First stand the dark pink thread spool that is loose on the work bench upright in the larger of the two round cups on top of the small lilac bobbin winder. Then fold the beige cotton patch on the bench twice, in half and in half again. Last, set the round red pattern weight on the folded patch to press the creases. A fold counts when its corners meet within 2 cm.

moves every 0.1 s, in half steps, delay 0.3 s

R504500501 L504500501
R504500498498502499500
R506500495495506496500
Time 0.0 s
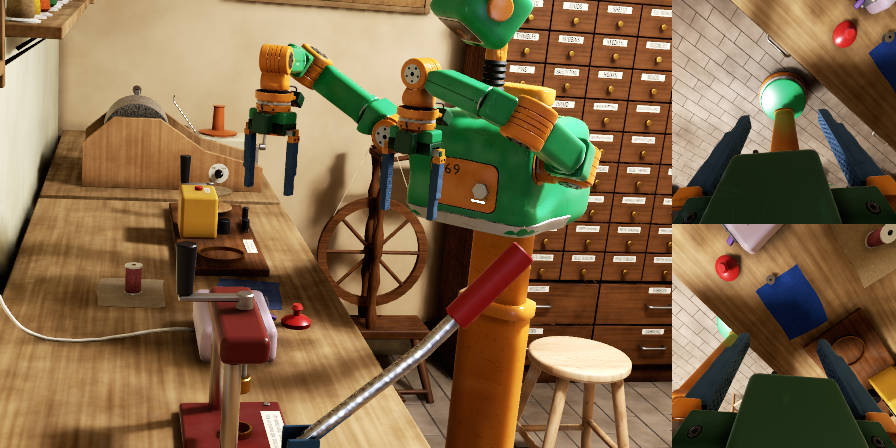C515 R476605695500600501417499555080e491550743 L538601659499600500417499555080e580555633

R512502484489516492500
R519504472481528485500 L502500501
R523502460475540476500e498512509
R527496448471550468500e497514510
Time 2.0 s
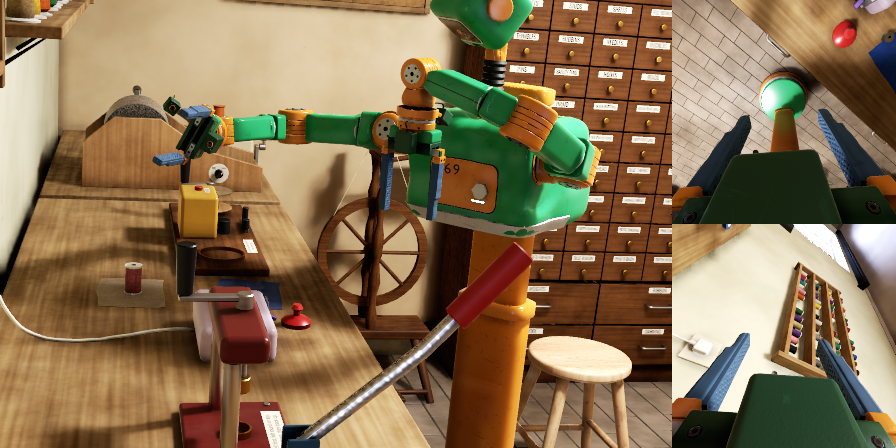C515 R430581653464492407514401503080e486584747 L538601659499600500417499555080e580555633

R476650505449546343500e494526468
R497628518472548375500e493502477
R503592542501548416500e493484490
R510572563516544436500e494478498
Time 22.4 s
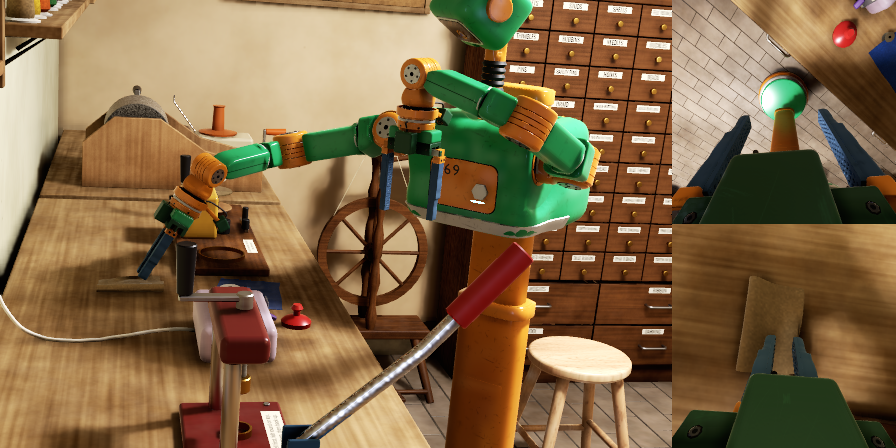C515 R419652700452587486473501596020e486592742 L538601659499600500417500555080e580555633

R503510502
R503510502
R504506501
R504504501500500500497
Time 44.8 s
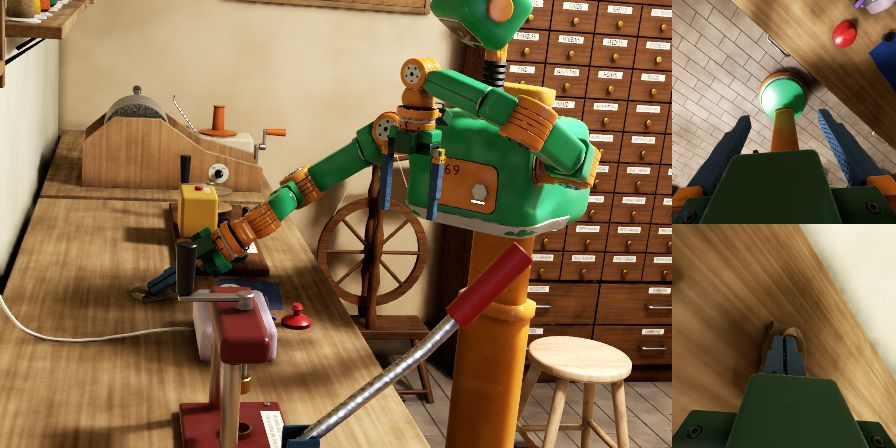C515 R427651679419558489448438560014e492609734 L538601659499600500417500555080e580555633

R510492503
R522478504
R528470506
R529466505
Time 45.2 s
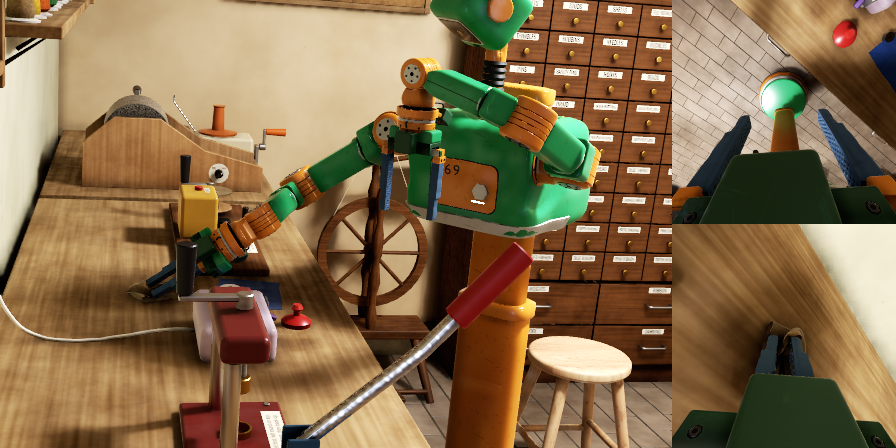C515 R428651679419557489448438559014e492609734 L538601659499600500417500555080e580555633

R526466502494500495505
R523466500483500489500
R520466500478500486505
R520468500478500486500
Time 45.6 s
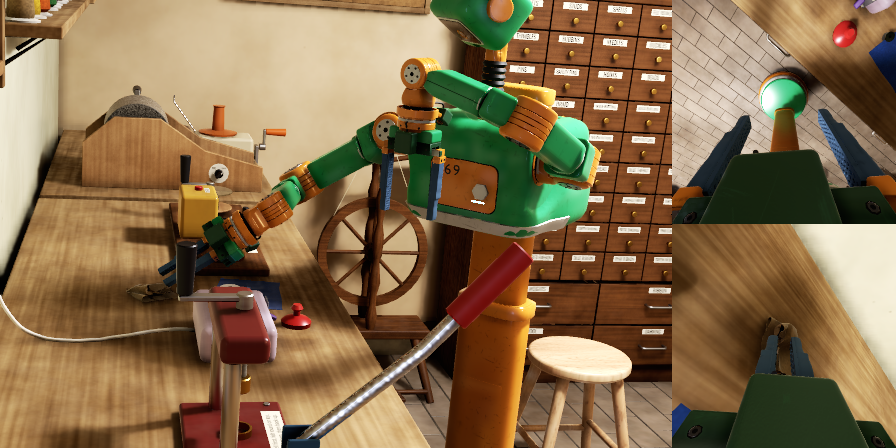C515 R433644680420558488447440561019e491607737 L538601659499600500417500555080e580555633

R516474499483500489500
hold
R503496500
hold
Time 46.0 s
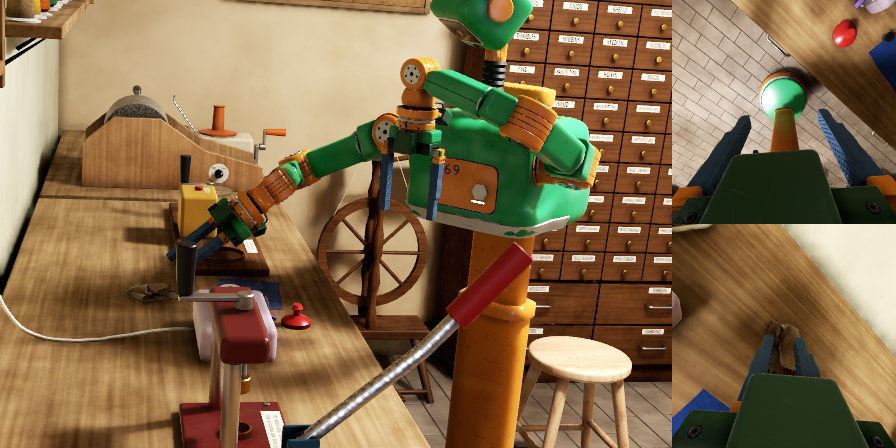C515 R437638680426564479442456568024e490601743 L538601659499600500417500555080e580555633

hold
R496506505495500486500
R491512508492500474500
R490512510490500470500
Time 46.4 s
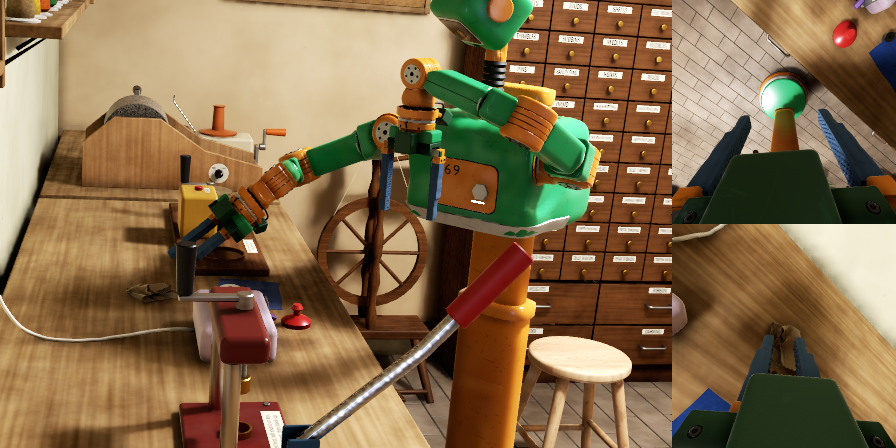C515 R437638680426564478442456569024e490601743 L538601659499600500417500555080e580555633

R490512510490500470500
R490512510489500469500
R490510507489502469500
R492512507489502472500
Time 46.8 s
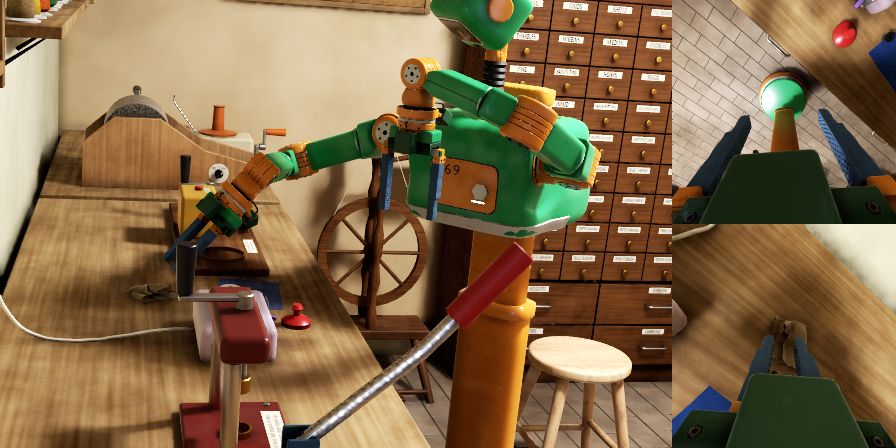C515 R434641682441577474435474571024e488597744 L538601659499600500417500555080e580555633

R496518505491500476500
R498524503495500486500
R498528503
R500520503
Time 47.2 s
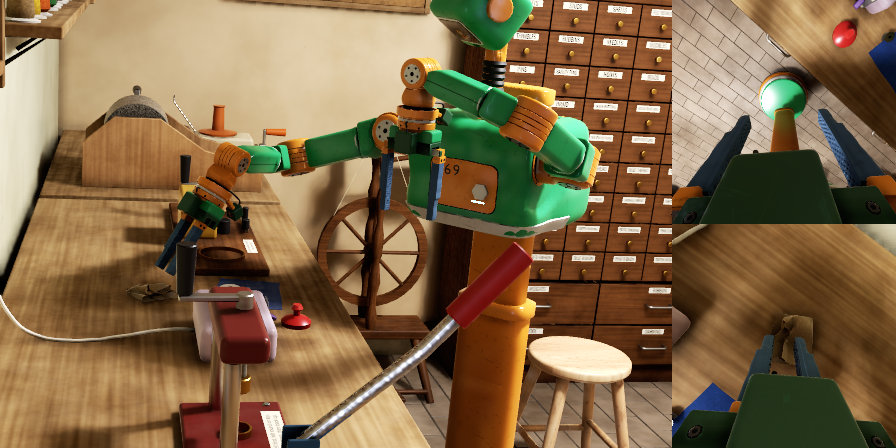C515 R432645683460586468432494573024e487597742 L538601659499600500417499555080e580555633

R503506502
hold
R503498502500500500500
hold
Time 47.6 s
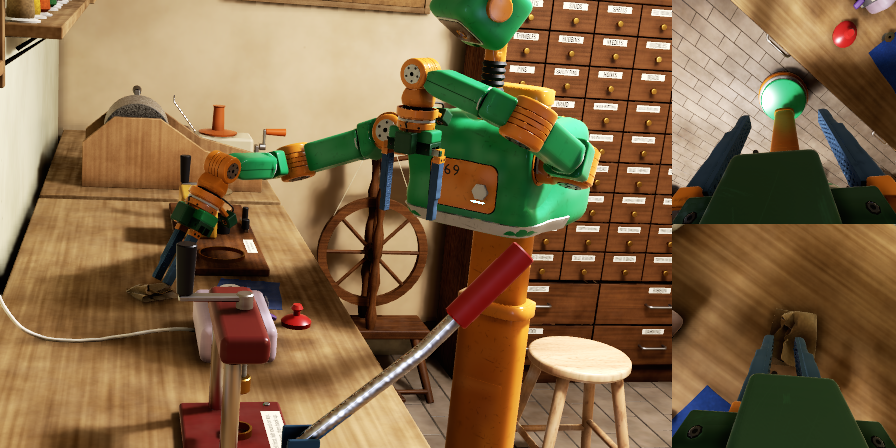C515 R431649683461586468432496573024e488598741 L538601659499600500417500555080e580555633

hold
hold
R503508502
R502516504
